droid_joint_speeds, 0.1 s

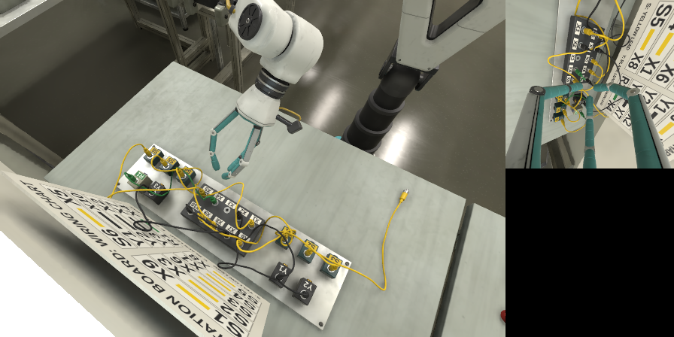R joints 99 67 -93 119 -123 82 -103, 578 -321 187, 58 -24 -78, 72 -30 63, 23, tips 0 -22 199, 13 7 200, -14 8 199. Torso joints 390. Base. Camera 771 -139 688, -40 -22 -89, -46 89 -2

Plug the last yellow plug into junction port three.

[0.03, -0.40, 0.14, -0.21, 0.73, 0.32, -0.03, 0.87, 0.000, 0.000, 0.000, 0.000, 0.000, 0.000, 0.000, 0.000, 0.000, 0.000, 0.000, 0.000, 0.00]
